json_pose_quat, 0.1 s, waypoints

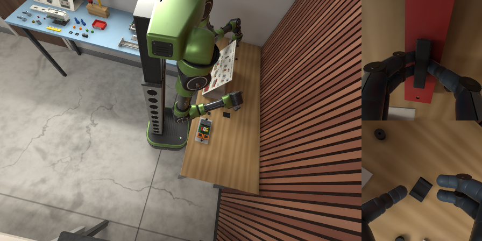R 467 -49 121, 51 9 -86, 51 -83 22, 38, tips 0 -28 130, 12 27 131, -12 27 131. L 527 652 53, 0 1 -100, 99 -12 0, 6, tips 0 12 143, 12 -11 145, -12 -12 145. Base. Camera 16 -640 1069, 7 40 -91, 99 8 11
{"right": {"position": [0.467, -0.049, 0.121], "rotation": [0.035, 0.921, 0.285, 0.264], "gripper": 0.038, "thumb": [0.000, -0.028, 0.130], "index": [0.012, 0.027, 0.131], "middle": [-0.012, 0.027, 0.131]}, "left": {"position": [0.527, 0.652, 0.053], "rotation": [0.003, -0.748, -0.664, -0.001], "gripper": 0.006, "thumb": [0.000, 0.012, 0.143], "index": [0.012, -0.011, 0.145], "middle": [-0.012, -0.012, 0.145]}, "base": [0.000, 0.000, 0.000]}

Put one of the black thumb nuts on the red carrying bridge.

{"right": {"position": [0.535, 0.029, 0.083], "rotation": [0.004, 0.988, 0.086, 0.126], "middle": [-0.012, 0.028, 0.131]}, "left": {"gripper": 0.000, "thumb": [0.000, -0.003, 0.136], "index": [0.012, 0.006, 0.137], "middle": [-0.012, 0.005, 0.138]}, "base": [0.000, 0.001, 0.001]}
